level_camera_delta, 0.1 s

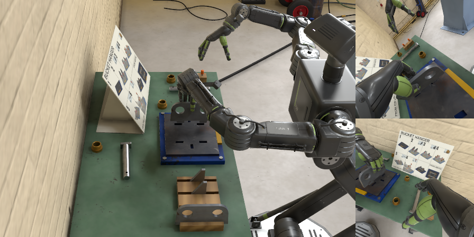R 194 1037 1769, 2 90 -43, -100 0 -5, 96, tips 15 -12 123, 21 106 124, 4 106 125, -13 107 122, -28 104 102. L 94 1105 1502, 1 100 0, -8 0 -100, 4, tips 17 -36 124, 23 -56 125, 5 -55 125, -13 -54 121, -27 -53 109. Base. Camera 2072, 2 61 79, 100 -3 0

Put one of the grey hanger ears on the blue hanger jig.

R500500500500500500500t500500500 L499497500500499500496t499473488i498515493m500507496r500502499l500500500 B500500500
